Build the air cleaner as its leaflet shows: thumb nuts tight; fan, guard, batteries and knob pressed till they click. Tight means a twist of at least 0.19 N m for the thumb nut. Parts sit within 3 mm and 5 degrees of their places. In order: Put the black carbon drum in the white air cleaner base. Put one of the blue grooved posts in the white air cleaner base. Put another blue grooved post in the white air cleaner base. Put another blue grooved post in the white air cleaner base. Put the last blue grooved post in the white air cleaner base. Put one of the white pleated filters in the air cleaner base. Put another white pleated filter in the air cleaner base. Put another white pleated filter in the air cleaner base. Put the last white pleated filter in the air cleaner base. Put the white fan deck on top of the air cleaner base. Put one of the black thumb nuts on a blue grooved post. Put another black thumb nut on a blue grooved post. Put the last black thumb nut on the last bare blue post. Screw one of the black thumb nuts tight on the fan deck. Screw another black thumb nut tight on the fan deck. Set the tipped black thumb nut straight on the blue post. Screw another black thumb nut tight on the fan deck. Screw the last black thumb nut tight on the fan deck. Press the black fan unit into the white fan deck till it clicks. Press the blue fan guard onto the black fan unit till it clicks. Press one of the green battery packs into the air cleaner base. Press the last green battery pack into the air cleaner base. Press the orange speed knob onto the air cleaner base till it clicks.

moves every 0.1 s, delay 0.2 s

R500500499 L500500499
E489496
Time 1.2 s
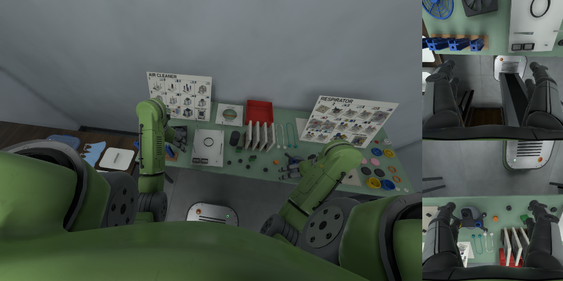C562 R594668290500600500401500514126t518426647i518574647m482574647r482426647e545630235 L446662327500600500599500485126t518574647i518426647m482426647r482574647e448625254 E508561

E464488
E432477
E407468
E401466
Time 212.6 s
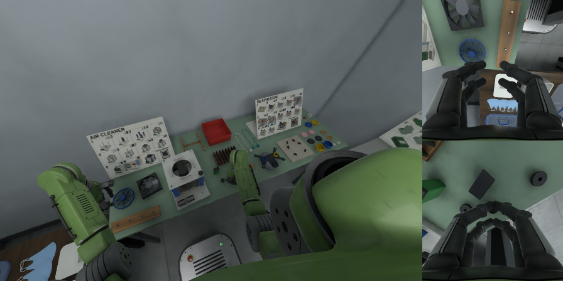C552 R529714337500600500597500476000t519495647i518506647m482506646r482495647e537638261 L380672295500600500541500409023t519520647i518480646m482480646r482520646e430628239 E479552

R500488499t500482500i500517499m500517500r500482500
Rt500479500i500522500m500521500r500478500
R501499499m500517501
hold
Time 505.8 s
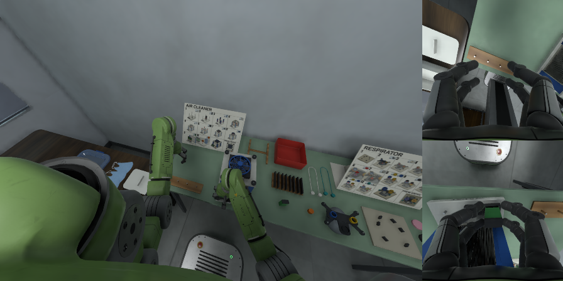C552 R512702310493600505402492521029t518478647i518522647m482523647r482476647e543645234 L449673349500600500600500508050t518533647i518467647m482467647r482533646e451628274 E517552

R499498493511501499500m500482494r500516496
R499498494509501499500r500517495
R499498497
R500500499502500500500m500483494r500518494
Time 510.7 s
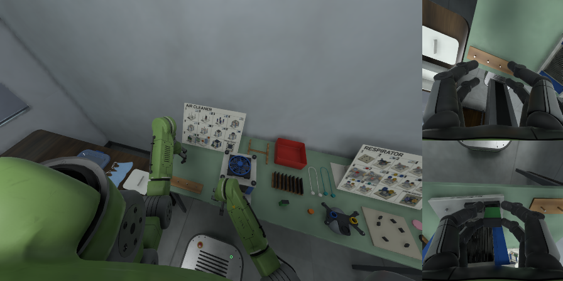C552 R510702308498598518402494521029t518478647i518522647m482523647r482476647e545646227 L449672349500600500600500508050t518533647i518467647m482467647r482533646e451627274 E517552

hold
R501500499
R501501498501499501500
R501502498r500523491
hold
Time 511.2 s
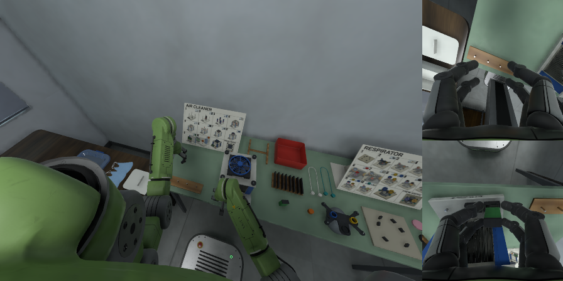C552 R511702308497598518402493521029t518478647i518522647m482523647r482477647e545646227 L449673349500600500600500508050t518533647i518467647m482467647r482533646e451627274 E517552

R501502499r500523490
R501503499
R501502497
R502500496
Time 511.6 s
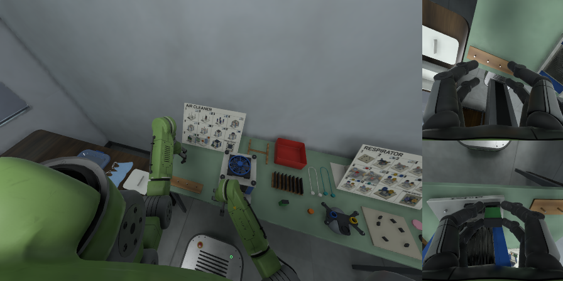C552 R511703308497598519402493520029t518478647i518522647m482524647r482478646e545646226 L449672349500600500600500508050t518533647i518467647m482467647r482533646e451627274 E517552

R502500497499500500500m500478492r500522491
R501501499498500499500
R500501501495500498500m500477492
R500500503493500498500
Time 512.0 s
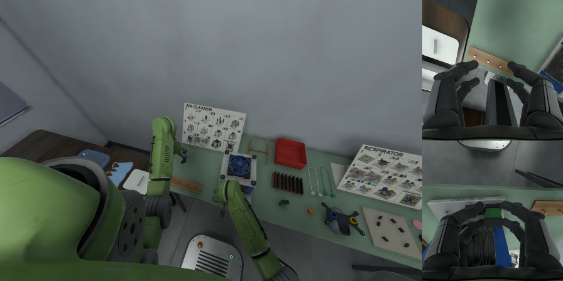C552 R511704307497599517402494520029t518478647i518522647m482524647r482478646e545646226 L449672349500600500600500508050t518533647i518467647m482467647r482533646e451628274 E517552

R501500506491500501500m500477491r500521492
R503501506490499504500m500476491
R503501504493499504500
hold
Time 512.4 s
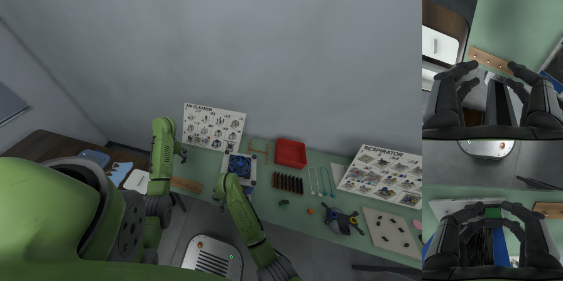C552 R511703309496600506402494520029t518478647i518522647m482525646r482479645e543645234 L449673349500600500600500508050t518533647i518467647m482467647r482533646e452628274 E517552

Rm500475491r500520494
Rm500474491
hold
R501501498r500519495
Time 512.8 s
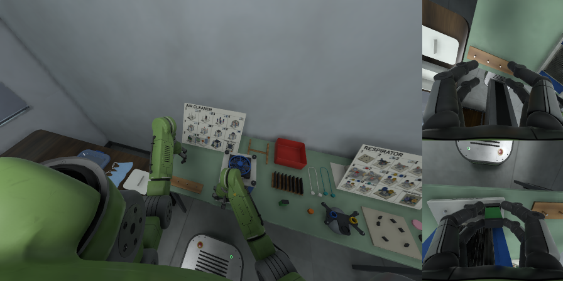C552 R511703310494600504402493520029t518478647i518522647m482525647r482479645e542645236 L449673349500600500600500508050t518533647i518467647m482467647r482533646e451628274 E517552

R501499498m500473491
R501497498502501499500
R500497496505501499500
R499498494509501499500
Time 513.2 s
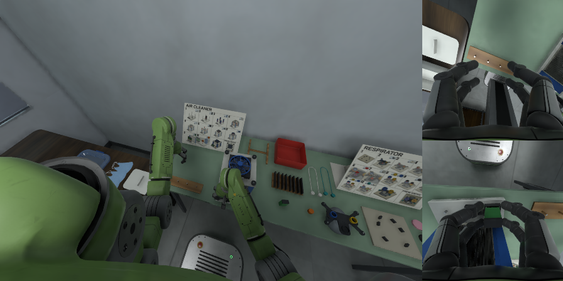C552 R511702310495600505402494520029t518478647i518522647m482522646r482476647e542645235 L449673349500600500600500508050t518533647i518467647m482467647r482533646e451628274 E517552

R498498493511501499500
R499498494509500499500r500523492
R500498497505500499500
R500499499m500477491r500524491
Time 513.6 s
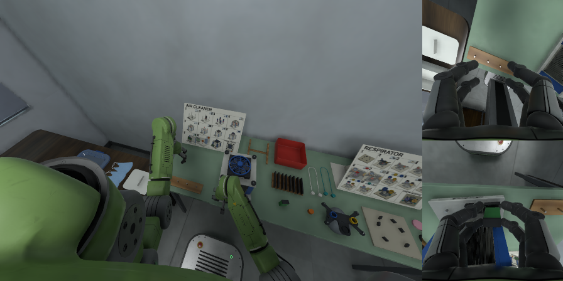C552 R511702308496598517402493520029t518478647i518522647m482521646r482475648e545646227 L449672349500600500600500508050t518533647i518467647m482467647r482533646e451627274 E517552

hold
hold
Rm500478491r500525491
Rr500525490
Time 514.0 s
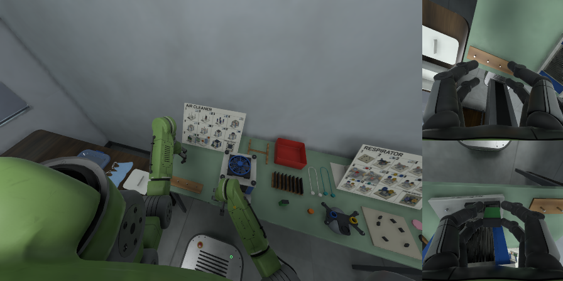C552 R511702308497598519402493521029t518478647i518522647m482521646r482475647e545646226 L449673349500600500600500508050t518533647i518467647m482467647r482533646e451627274 E517552

hold
Rr500525490
Rr500525490
R500500499m500478492
